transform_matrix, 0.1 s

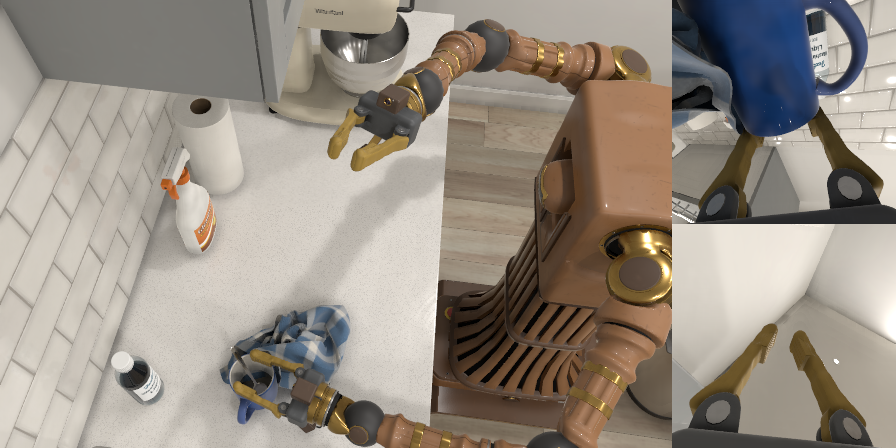R 533 259 517, 40 85 33, -90 43 -1, 18. L 670 440 107, 96 -27 -2, 27 96 1, 45. Camera 487 723 1118, 7 -51 -86, -99 -14 0
right matrix: 0.147 -0.903 0.405 0.533 0.292 0.431 0.854 0.259 -0.945 -0.008 0.327 0.517; gripper: 0.018
left matrix: -0.014 0.269 0.963 0.670 0.011 0.963 -0.269 0.440 -1.000 0.006 -0.016 0.107; gripper: 0.045

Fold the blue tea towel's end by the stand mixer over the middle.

right matrix: 0.064 -0.899 0.434 0.529 0.127 0.438 0.890 0.259 -0.990 -0.001 0.142 0.459; gripper: 0.024
left matrix: -0.041 0.263 0.964 0.672 0.010 0.965 -0.262 0.441 -0.999 -0.001 -0.042 0.091; gripper: 0.046
